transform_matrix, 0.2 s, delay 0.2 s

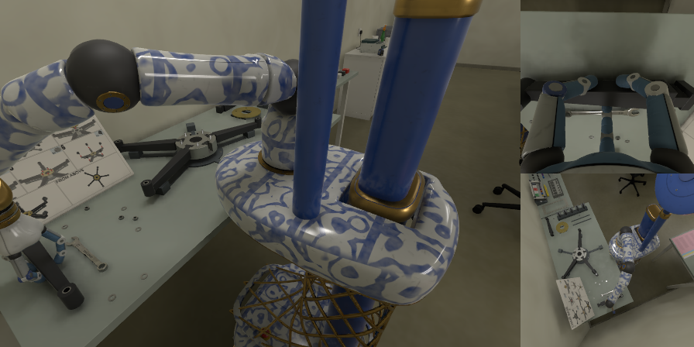R 415 488 810, 1 0 -100, 87 -49 0, 36, tips 0 -25 146, 21 11 146, -26 14 147. Base. Camera -207 488 1296, 49 -66 -56, -82 -58 -3
matrix: 0.485 0.874 0.007 0.415 0.874 -0.485 0.004 0.488 0.007 0.004 -1.000 0.810; gripper: 0.036; thumb: 0.000 -0.025 0.146; index: 0.021 0.011 0.146; middle: -0.026 0.014 0.147
base: 0.000 0.000 0.000

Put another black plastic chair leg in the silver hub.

matrix: 0.485 0.874 0.007 0.383 0.874 -0.485 0.003 0.456 0.006 0.004 -1.000 0.878; gripper: 0.021; thumb: 0.000 -0.019 0.144; index: 0.013 0.011 0.143; middle: -0.014 0.007 0.142
